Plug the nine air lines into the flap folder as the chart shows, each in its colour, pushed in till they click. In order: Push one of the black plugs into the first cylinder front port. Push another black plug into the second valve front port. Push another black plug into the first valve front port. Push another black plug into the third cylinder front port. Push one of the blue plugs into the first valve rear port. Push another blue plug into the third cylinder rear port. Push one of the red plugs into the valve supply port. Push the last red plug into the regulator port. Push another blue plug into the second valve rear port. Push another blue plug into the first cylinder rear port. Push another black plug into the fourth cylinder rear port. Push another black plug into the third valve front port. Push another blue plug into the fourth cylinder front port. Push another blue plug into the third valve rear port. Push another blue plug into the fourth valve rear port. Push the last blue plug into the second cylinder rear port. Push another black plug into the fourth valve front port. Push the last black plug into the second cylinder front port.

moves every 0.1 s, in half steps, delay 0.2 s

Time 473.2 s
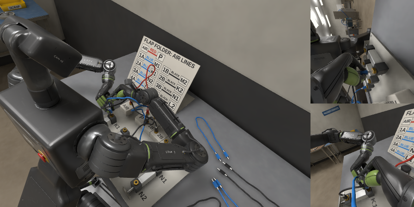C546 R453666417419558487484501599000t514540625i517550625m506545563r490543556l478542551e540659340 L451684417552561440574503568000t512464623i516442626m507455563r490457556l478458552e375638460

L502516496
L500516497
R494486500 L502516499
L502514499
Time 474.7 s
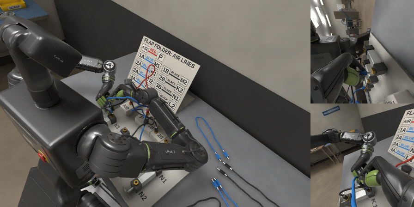C546 R453665417419558487484501599000t514540625i517549625m506545563r490543556l478542551e540659340 L451685417552561440573504568000t509463623i516443626m507455563r490457556l478458551e375639460

Rt501498499i499506500m500499510l501498505
Rt501496500i499508500m500499508l501499507
Rt503496500i499508500m500500506r500500502
Ri499505501m500500502r500500502l500499502
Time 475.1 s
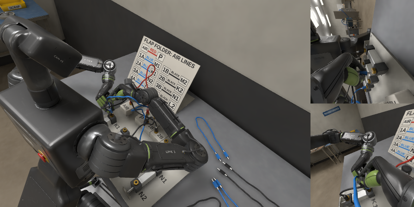C546 R453665417419557487484500599000t512539624i517552625m506543570r490541561l479539556e540659340 L451685417552561440573504568000t509463623i516443626m507455563r490457556l478458551e375639460

Rt506498500i500501500m500500501l500500501
Ri500499500r500500502
Rt507500500i500499500r500500502
hold
Rt507501500r500500501
Rt507501501
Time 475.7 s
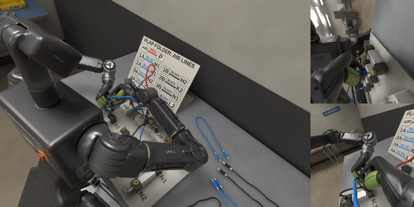C546 R453665417419557487484500599001t513534624i516558625m506544574r490540565l479539559e540659340 L452685416552561440573504568000t510463623i516443626m507455563r490457556l478458551e375639460

R497492497t507500501i500502500
R497484497
R499474498 L502500499498500504500
R502470499t506500500 L503500500490500513500
R502470499 L503502503484500521500
R502482499 L503504503481500527500
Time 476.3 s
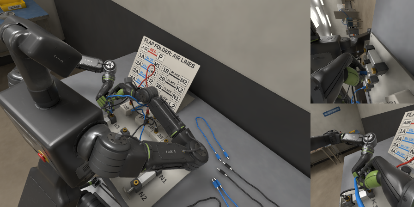C546 R453663417419557487484500599003t515534625i516559625m506544574r490540565l479539559e541658341 L452684416552561440573505568000t510463623i516443626m507455563r490457556l478458551e375639460

Rt501501499 L501502502480500525500
Rt500501499 L500500500487500516500
Rt499501499
R497496497t498501500
